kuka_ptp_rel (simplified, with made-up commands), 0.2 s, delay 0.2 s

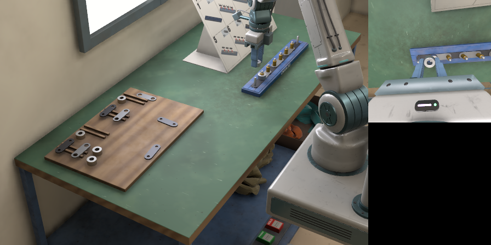R joints 31 32 -10 101 8 48 -45, 462 -316 94, 0 1 -100, -1 -100 -1, 28. Torso joints 493. Base. Camera -254 1257 1058, 44 -69 -58, -85 -53 -2

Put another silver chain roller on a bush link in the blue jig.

PTP_REL {A1 1.66, A2 1.39, A3 0.04, A4 -1.53, A5 0.21, A6 0.13, A7 -1.61}
GRIP(16.7)
